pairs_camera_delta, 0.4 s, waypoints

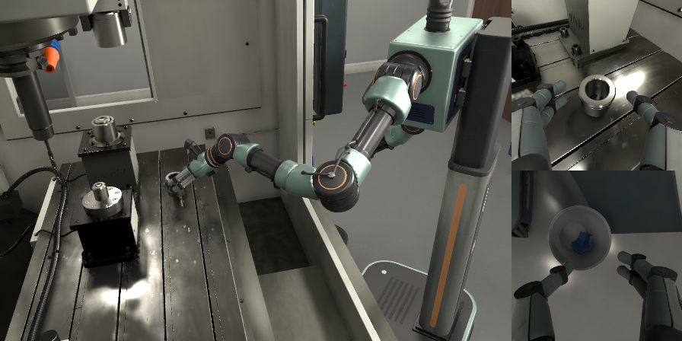R 337 122 2046, -33 80 49, -89 -44 11, 63, tips 0 -42 146, 12 38 147, -12 38 147. L -231 21 1381, -73 37 58, 36 -52 78, 88, tips 0 53 146, 12 -52 147, -12 -52 146. Camera 1693, -5 -85 -53

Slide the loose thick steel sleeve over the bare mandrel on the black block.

R: position x=+19 y=-50 z=-31 rotation rx=+0.0 ry=+0.0 rz=+0.1 grip=+3 thumb thumb_x=+0 thumb_y=+0 thumb_z=+0 index index_x=+0 index_y=+3 index_z=+0 middle middle_x=+0 middle_y=+3 middle_z=+0 | L: position x=-6 y=+16 z=+13 rotation rx=+1.0 ry=-1.8 rz=+2.4 grip=-7 thumb thumb_x=+0 thumb_y=+0 thumb_z=+0 index index_x=+0 index_y=+3 index_z=+0 middle middle_x=+0 middle_y=+4 middle_z=+0
